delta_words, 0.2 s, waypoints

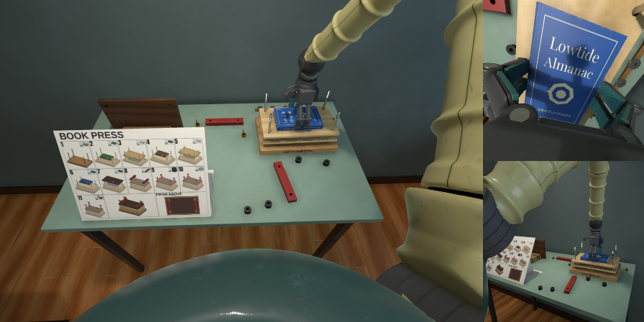R 221 612 704, 0 100 0, -6 0 100, 112. Head -14 52. Camera 723, 0 78 62, 100 0 0

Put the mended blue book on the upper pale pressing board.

R up 1 near 1 tipleft 1
